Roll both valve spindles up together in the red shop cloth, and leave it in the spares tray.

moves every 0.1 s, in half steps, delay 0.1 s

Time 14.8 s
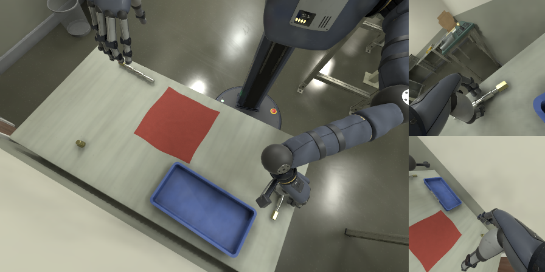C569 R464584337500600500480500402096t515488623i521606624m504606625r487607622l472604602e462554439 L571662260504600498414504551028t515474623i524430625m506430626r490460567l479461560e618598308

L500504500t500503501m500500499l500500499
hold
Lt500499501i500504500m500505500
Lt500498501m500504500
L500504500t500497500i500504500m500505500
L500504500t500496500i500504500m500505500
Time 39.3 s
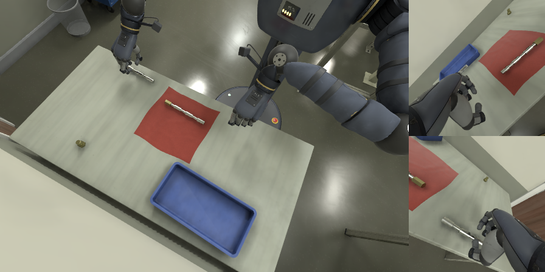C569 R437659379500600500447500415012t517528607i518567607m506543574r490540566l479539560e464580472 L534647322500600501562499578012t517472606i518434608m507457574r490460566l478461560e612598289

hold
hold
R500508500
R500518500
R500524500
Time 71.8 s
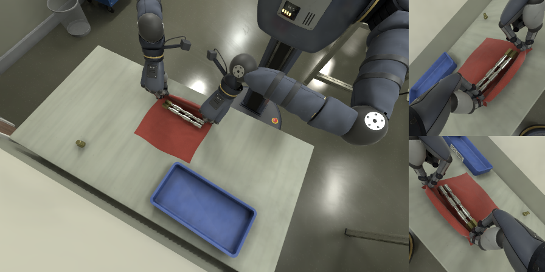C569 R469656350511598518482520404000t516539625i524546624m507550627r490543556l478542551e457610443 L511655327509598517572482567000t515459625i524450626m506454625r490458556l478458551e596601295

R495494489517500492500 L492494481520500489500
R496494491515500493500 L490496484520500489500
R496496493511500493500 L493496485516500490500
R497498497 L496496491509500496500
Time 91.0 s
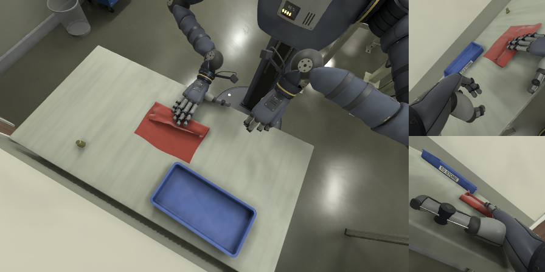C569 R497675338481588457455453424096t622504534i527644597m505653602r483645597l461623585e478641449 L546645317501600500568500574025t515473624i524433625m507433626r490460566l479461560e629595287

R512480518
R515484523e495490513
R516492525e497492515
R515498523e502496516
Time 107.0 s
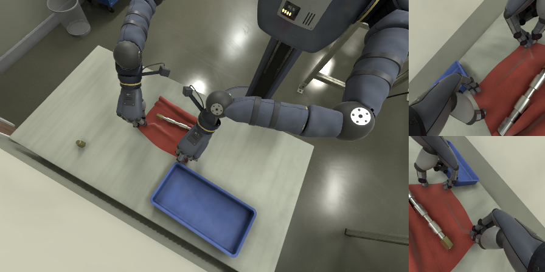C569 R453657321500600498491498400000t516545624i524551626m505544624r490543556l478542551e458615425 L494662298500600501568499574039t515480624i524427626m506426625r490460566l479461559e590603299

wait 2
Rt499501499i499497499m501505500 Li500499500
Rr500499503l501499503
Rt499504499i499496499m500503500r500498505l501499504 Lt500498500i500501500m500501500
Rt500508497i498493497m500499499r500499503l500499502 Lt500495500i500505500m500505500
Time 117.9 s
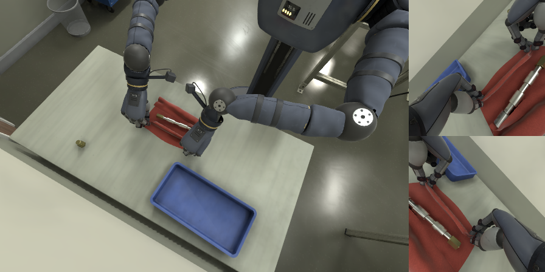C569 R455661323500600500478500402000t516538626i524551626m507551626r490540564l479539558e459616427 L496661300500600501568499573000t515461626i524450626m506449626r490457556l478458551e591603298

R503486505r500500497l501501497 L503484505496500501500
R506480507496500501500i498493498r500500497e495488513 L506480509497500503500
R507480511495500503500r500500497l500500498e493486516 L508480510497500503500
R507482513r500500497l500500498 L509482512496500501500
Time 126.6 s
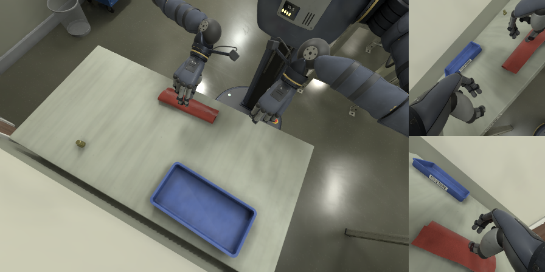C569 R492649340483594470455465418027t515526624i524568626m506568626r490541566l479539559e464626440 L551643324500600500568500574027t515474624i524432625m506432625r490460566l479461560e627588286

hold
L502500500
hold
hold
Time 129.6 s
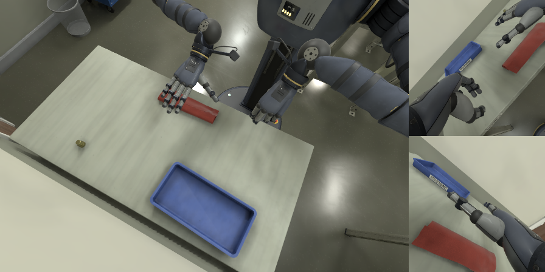C569 R492649340483594470455465418082t613551560i527642598m504653603r482645598l460623585e464626440 L551643324500600500568500574027t515474624i524432625m506432625r490460566l479461560e627588286

Rt464454550i498474521m501473518r504428519l506459519
Rt435454550i498473520m502462518r507403484l515426501
Rt418465531m501471512r506427454l516431471
Ri499486507m501481505r503470452l504461458
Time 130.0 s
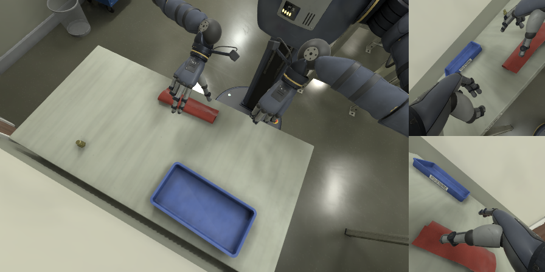C569 R492649340483594470455466418096t548495622i525614621m506614624r489545590l472548588e464626440 L551643324500600500568500574027t515474624i524432625m506432625r490460566l479461560e627588286

Rr501495477l506490475
Rt489498499r501500493l504500490
R498500502502500500500t495504501i500492502m500495500r501500498l502500496 L496500501t500502500i500498500m500498500
R485500518507498496500t497512501i500488501m500488500r500500499 L475502510502496500500
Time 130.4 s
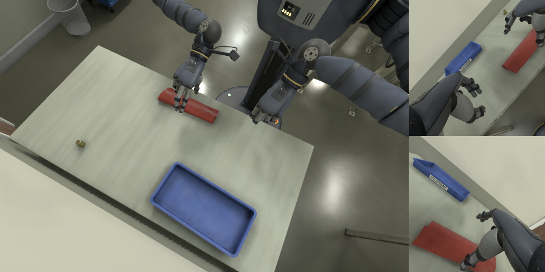C569 R492649340484594470455466417096t516489623i524604625m507605626r490540567l478539561e464626440 L551643324500600500568500574028t515475624i524432625m506432625r490460566l479461560e627588286

R469498534513494493500t499512501i500487500m500489500 L451504521502492500500
R458498542516492490500t500511500i500490500m500489500 L437506530500492500500
R457500546518494490500t500510500i500489500m500488500 L432508534500492500500
R462500543518494490500t500511500i500488500m500488500 L435512531500492500500
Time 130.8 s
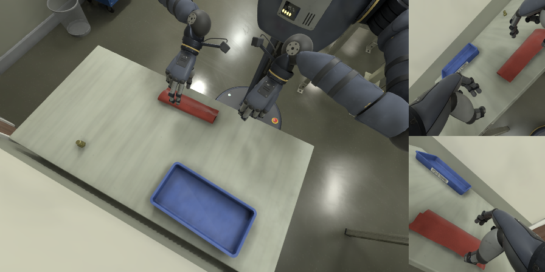C569 R484650349491598481457479412069t515504625i524587626m507590626r490540566l478539560e460613451 L538645329501600501563499578031t515476624i524430625m506430625r490460566l479461560e609590289

R466500540517492492500t500512500i500489500m500488500 L441516528500492500500
R471500535515492493500t500510500i500488500m500488500 L447520522
R474502530515494493500t500510500i500495500m500488500 L451522521500498500500
R479512523513494495500t500509500i500494500m500494500 L459524517
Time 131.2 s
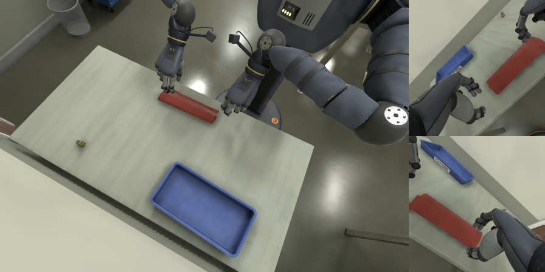C569 R478650357497600493461492408041t515518625i524573626m507574626r490540566l478539560e459602459 L526649335501600501560498580031t515476624i524430625m506430625r490460566l479461560e595593294

R481524516511494495500t500503500m500496500 L467528516
R487528513509496496500i500499500 L474530512
R492526510507496496500t501505499i500496499m500496499r500500499 L481528506
R495516505t500502500i500499500m500500499r500500501 L490518502
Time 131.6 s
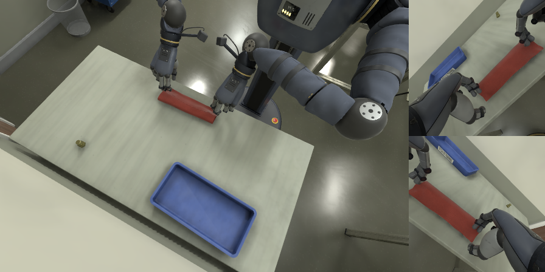C569 R474655360500600500464500407032t515522625i524570625m507569625r490540566l478539560e460600461 L520655337501600501560498580031t515476624i524430625m506430625r490460566l479461560e589597297

Rm500501500r500500501
hold
hold
L500498500
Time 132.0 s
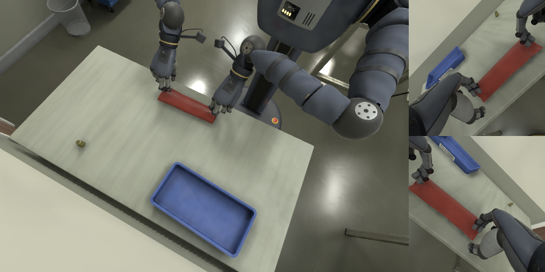C569 R474656361500600500465500406032t515523625i524570626m507570625r490540567l478539560e460600461 L520656337501600501560499580031t515476624i524430625m506430625r490460566l479461560e589597298

hold
L498498502
hold
L500498500
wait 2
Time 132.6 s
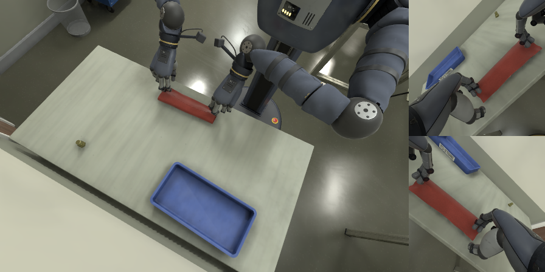C569 R474656361500600500465500406032t515523625i524570626m507570625r490540567l478539560e460600461 L520655338501600501560499580031t515476624i524430625m506430625r490460566l479461560e589597298

R502504498t500505500i500495500m500496500 L500506500498500500500t500496500i500504500m500503500
R502510498498500500500t500505499i500497499m500498499r500500499 L500512498497500503500i500505500m500504500
R502514498t501514497i499493498m499493498r500500497l501501498 L498516498t500496500m500504500
R500514498497500503500t500503500i500498500m500499500r500500499l501500500 L498516500498500502500t500497500m500501500e499516504
R502514498497500503500t501510497i499495499m500495499r500500499l500500499 L498516500497500503500t501488497i499505498m500505498r500500498l500500498
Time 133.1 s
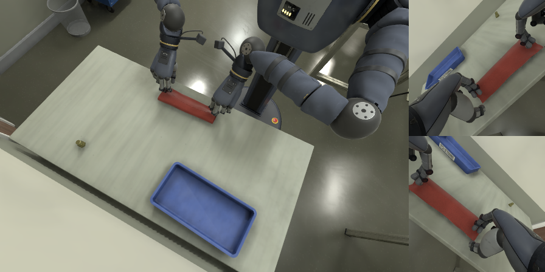C569 R474658360500600499465499406017t515533623i523564624m506565624r490540565l479539559e460601461 L519658337499600500560501580022t515472624i524435625m506434625r490460566l479461560e589599298

R502512500496500501500t500495501i500501501m500500501r500500501l500500501 L498516500t500498500i500502500m500501500r500501500l500500499
R502512500496500501500r500500501 L498514498498500502500t501493498i499505499m500505499r500500498l500500499
R502512500t499494502 L498512500498500502500t499506502i500497501m500498501r500500501l500500501
L498508500498500500500m500498501
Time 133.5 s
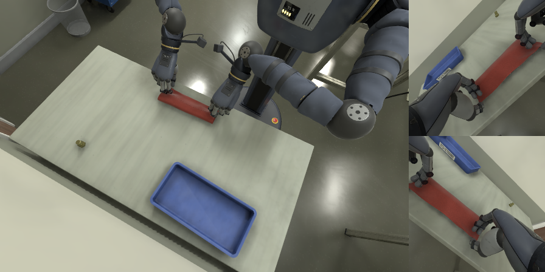C569 R474661360499600496465496407019t515530624i523564625m506564625r490540566l479539559e460602461 L518661337498600498560503580011t516465623i523439624m506438624r490460565l479461558e588601299

hold
R500502500
Rt500499500
Rt500504500i500496500m500496500 Lt500498500i501503500m500504500
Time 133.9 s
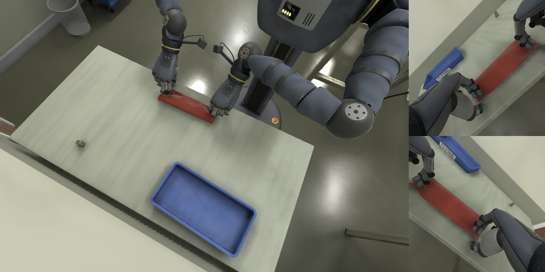C569 R475661360499600496465496407020t515530624i523564625m506565625r490540566l479539559e460602461 L518662337498600497560504580018t515469624i523436625m506436625r490460566l479461559e588601299

R499502496t500505500i500495500 L499502496t500496500m500505500
R498504492i500495500m500495500 L496502493i500504500m500505500
R496504491t500505500i500495500m500495500 L494502491t500496500i500504500m500505500
R494504493t501505500i500495500m500495500 L494502491t500496500i500504500m500505500
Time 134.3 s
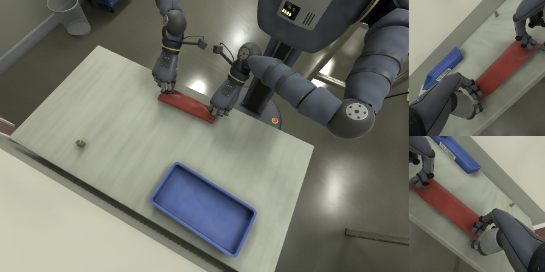C569 R475661359499600496465496407010t515534625i523558625m506559625r490540566l479539559e460603460 L518662336498600497560504580009t515465624i524441625m506442625r490460566l479461559e588601299

R494504493t500505500i500495500m500495500 L494502491t500496500i500504500m500505500
R496504493t500506500i500495500m500495500 L496504493t500496500i500504500m500505500
R496504493t500506500i500494500m500495500 L496504493t500496500i500504501m500505500
R494504493t500506500i500494499m500495500 Lt500495500i500504501m500505500
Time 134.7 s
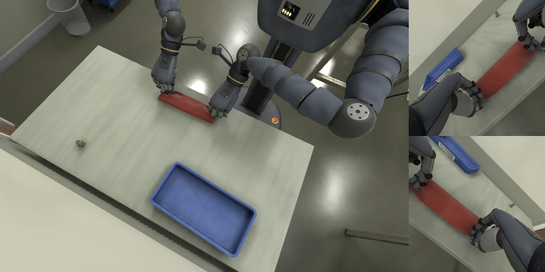C569 R474661357499600496465496407000t515539625i524552626m506553625r490540566l479539559e460604459 L517662335498600497560504580000t515462625i524446625m506448626r490460566l479461559e588601299

Rt500508500i500495499m500495500 L497504495t500495500i500505500m500505500
R497504497m500495500 Lt500494500i500505499m500504500
Rt501508497m500498499 Lt500493499
Rt501513496i498493498m500495498r500500498l500500498 Lm500502499
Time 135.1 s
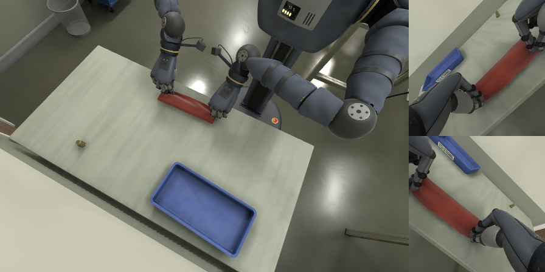C569 R474661357499600496465496407000t515543626i524548625m506548626r490540566l479539559e460605458 L516661335498600497560504580000t515460626i524451625m506451626r490460566l479461559e589600299

Rt501516494i498493497m499493496r500500497l501500497 Lt500491497i499503499m500505498r500500499
Rt501515495m499493497r500500497 Lt501487495i498505498m499507496r500500497l500500497
Rr500500497l501501497 Lt501485494i498506497m499508496l501500497
R500496500r500500497 L500498498t501487495r500500497
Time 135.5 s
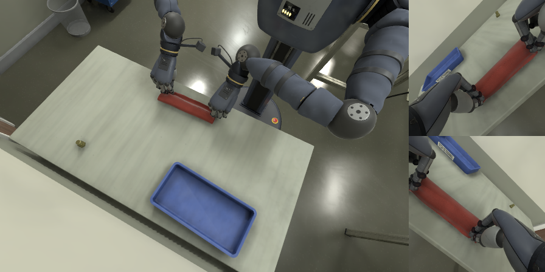C569 R474661356499600496465496407000t515544625i525548625m506547625r490540562l479539556e460605458 L516662335498600497560504580000t515457625i524452625m507453625r490460563l479461557e589600299

R500490500r500500497l500500498 L500490498m499506497r500500497l501499498
R500484500r500500497l500500498 L500484498i497506498l500500498
R502480500l500500498 L500480500r500500497l500500498
R502480500r500501497l500501498 L500480500r500500497l500500498
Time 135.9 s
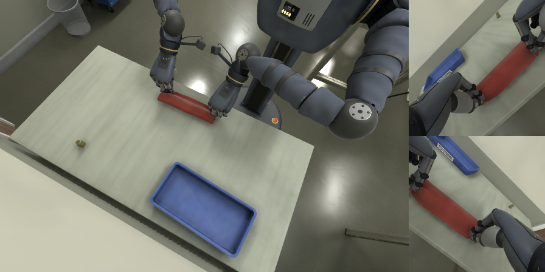C569 R474658356499600496465496407000t515545625i525548625m506548626r490540559l479540553e460604459 L516659334498600497560504580000t516456624i524451625m506454625r490460560l479460555e589599298

R499482496l500501498 L498480498l500499498
R496482493 L496482493r500499498l500499498
R493484489r500501499l500501499 L495484489l500499498
R493488487t500499499i498502500m501503499r499501501l500500501 L495488487r500499498
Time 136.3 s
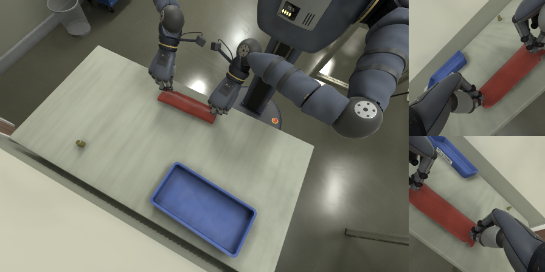C569 R473654355499600496465496407000t515545625i525548625m506548626r490541557l478541551e459604457 L516655333498600497560504580000t516456624i524451625m506454625r490459558l478459552e589596298

R493490489r500500504l501499504 L495490489t499501500i499499500m500496500r499499502l500500502
R496494493m500502500r500499506l501498506 L496494493r499500505l501501505
Rt500509497i498495499m499497499l501499504 Lt499500500r500501506l501501506
Rt501512496i498494498m499495498r500501499l500501499 Lt500494498i500501499m500500499r500501504
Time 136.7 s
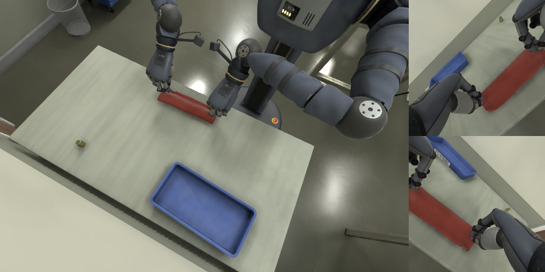C569 R472653353499600496465496407000t515544624i524551626m506550625r490540562l479539557e459604456 L515653331498600497560504580000t515458625i523451625m506451625r490459562l479460556e589595297

Rt501509497i499495498m500496498r500500497l500500498 Lt500493498i500502499l500500501
Rt500504498i500497498m500499499r500501498l500500498 Lr500499500
Ri500499499l501500500 Lr500499499l500500499
Rt501505499r500500502l500500501 Lt500495499i499501500
Rt501507498i499499499m500498499 L502502500t500496499
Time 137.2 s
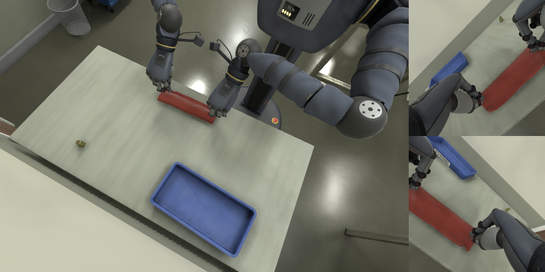C569 R472653353499600496465496407000t515543624i524549625m506549624r490541560l479540554e459604456 L515653331498600497560504580000t515457624i524451625m506451624r490459563l479460557e589595297

Rr500500501 Lt500495498
Rt501506498m500499500 Lt500496498r500500501
Rt501507498
Lt500494498i499503498m500502499r500501500
Rt501506498 Lt500493498i499504498r500500498l500500499
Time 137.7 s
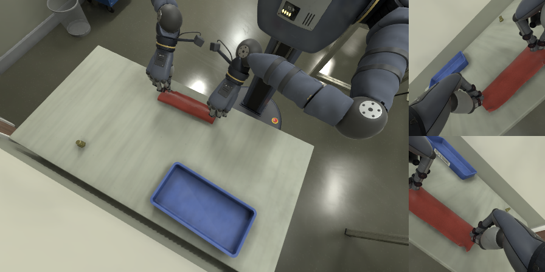C569 R472653353499600496465496407000t515543625i523549625m506549625r490541561l478540555e459604456 L515654331498600497560504580000t515456624i524449626m506451624r490459563l479460557e589595297

Rl501500501 Ll500500498
Ri500499499r500500501 Lt500494498i499502499
Lt500495498m500501500l501500500
hold
Rt501505498 Lt500494498r500500501
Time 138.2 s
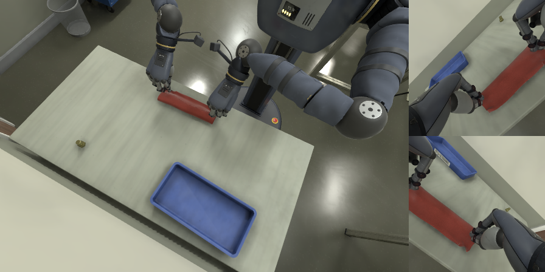C569 R472653353499600496465496407000t515542624i524548625m506549625r490541562l479540557e459604456 L515654331498600497560504580000t515457624i523451625m506452625r490459562l479460556e589595297

hold
Rl500500501
Rt501507498
Rl500500499
Rl500500499
Rt501506498
hold
Rl500500501
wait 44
Li500501499
hold
hold
Lt500494498l500500501
Lt500495498
hold
Rl500500499 Lt500494498
hold
hold
hold
hold
hold
hold
hold
hold
hold
hold
hold
hold
hold
hold
hold
hold
hold
hold
hold
hold
hold
hold
hold
hold
hold
hold
hold
hold
hold
hold
hold
hold
hold
hold
Rt501507498
hold
hold
Rt501506498
Ri499499499
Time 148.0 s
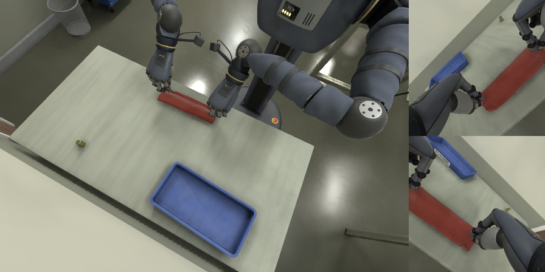C569 R472653353499600496465496407000t515543625i523549625m506549625r490541562l478540556e459604456 L515654331498600497560504580000t515457624i524451625m506452625r490459562l479460557e589595297

hold
hold
Rt501507498
Rr499500499
hold
Rt501506498
Rl501500500
hold
Rr500500501
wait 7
L504492491497508503500
L510484481491516504500
L513480477489520507500
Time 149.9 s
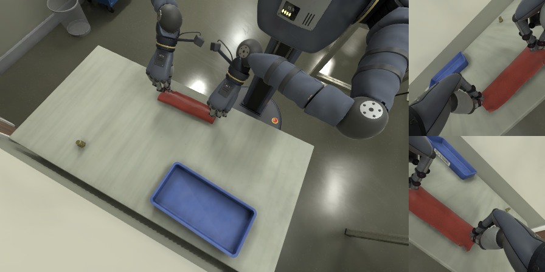C569 R472653354499600496465496407000t515543625i523549625m506549625r490541562l479540556e459604456 L515653330496600495563506577000t515457624i524451625m506452625r490459562l479460557e592593295

L515478474489522507500l500500499
L514478472489524507500
L512480471490524508500
L512484471490526510500
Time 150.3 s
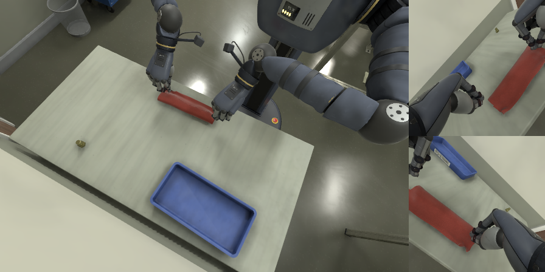C569 R472653353499600496465496407000t515543625i523549625m506549625r490541562l479540556e459604456 L518648324490599488575516565000t515457624i524451625m506452625r490459562l479460556e602588291

L512488471488526511500
L512490469488526511500
L510496469488526513500
L509498475490522512500
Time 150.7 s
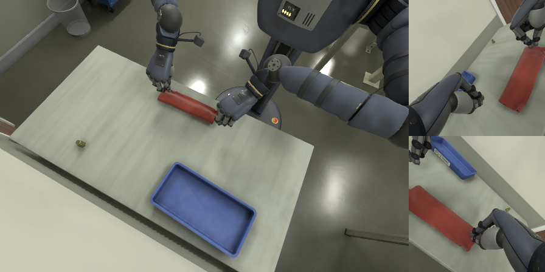C569 R472653353499600496465496407000t515543625i523549625m506549625r490541562l479540556e459604456 L520645317479596482584527547000t515457624i524451625m506452625r490459562l478460556e615587287

L505500487494518510500e548522494
L501498494496518509500e557592506
L501498487494516510500e573650523
L505500485494514510500e568668546
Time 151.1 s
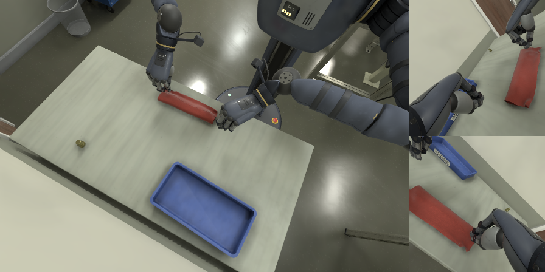C569 R472653354499600496465496407000t515543625i523549625m506549625r490541562l479540556e459604456 L520645314469593481588535532000t515457624i524451625m506452625r490459562l478460556e627604289

L509502477494510510500e561654562
L511504475494510510500e550600550
L509502477494512510500e543540525
L505500476493518514500
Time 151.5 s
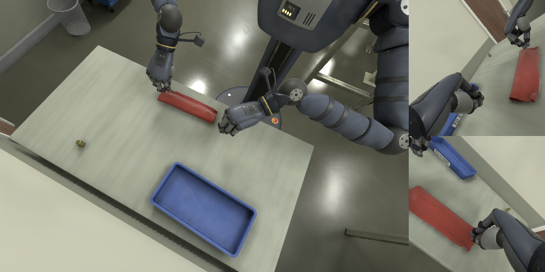C569 R472653354499600496465496407000t515543625i523549625m506549625r490541562l479540556e459604456 L522645310461590480588543523000t515457624i524451625m506452625r490459562l478460556e638626298

L504502472494524520500
L505502468495526522500
L503502467495528522500
L499502467494528520500
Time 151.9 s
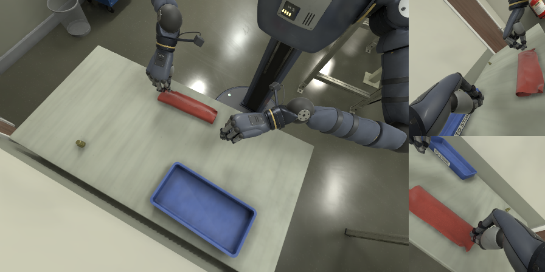C569 R472653353499600496465496407000t515543625i523549625m506549625r490541562l479540556e459604456 L522645303446583484583555505000t515457624i524451625m506452625r490459562l478460556e648621298

L497502470496526519500r500500499
L497506470500524520500
L497512468502524520500
L495514470500524520500
